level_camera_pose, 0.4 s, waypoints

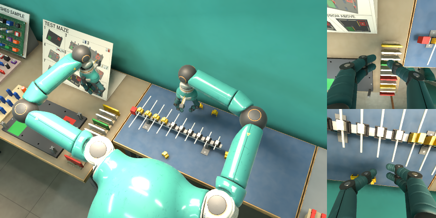R 41 1150 803, -1 100 2, -96 -1 28, 21, tips 0 -19 146, 12 18 147, -12 18 147. L -364 1094 872, 0 100 0, 88 0 -48, 24, tips 0 21 146, 12 -20 147, -12 -20 147. Base. Camera 1262, -4 82 57, 100 5 0
R510788451499600502404499528021t500500500i500500500m500500500 L409773468500600500588500452024t500500500i500500500m500500500 B500500500

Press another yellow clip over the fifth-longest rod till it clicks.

R527798469500600505401499511022t500500499i500501500m500501500 L409774468500600500588500452024t500501500i500501500
